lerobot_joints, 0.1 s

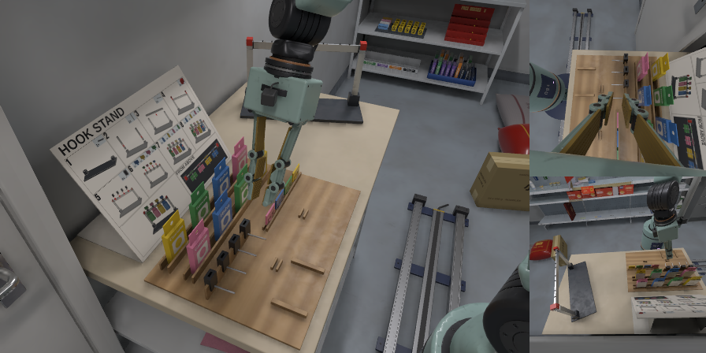R joints 24 14 126 27 50 -126, 532 -94 1008, 3 37 -93, 99 -12 -2, 24. Torso joints 10. Base. Camera 293 426 1529, 31 -70 -64, -91 -42 1
{"j1.pos": 24.1, "j2.pos": 14.3, "j3.pos": 126.2, "j4.pos": 27.2, "j5.pos": 50.3, "j6.pos": -126.4, "grip.pos": 14, "t1.pos": 9.6, "forward.pos": 0.0, "left.pos": 0.0, "turn_left.pos": 0.0}

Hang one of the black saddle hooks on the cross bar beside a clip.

{"j1.pos": 19.2, "j2.pos": 15.5, "j3.pos": 127.5, "j4.pos": 30.9, "j5.pos": 48.6, "j6.pos": -129.3, "grip.pos": 14, "t1.pos": 9.5, "forward.pos": 0.0, "left.pos": 0.0, "turn_left.pos": 0.0}
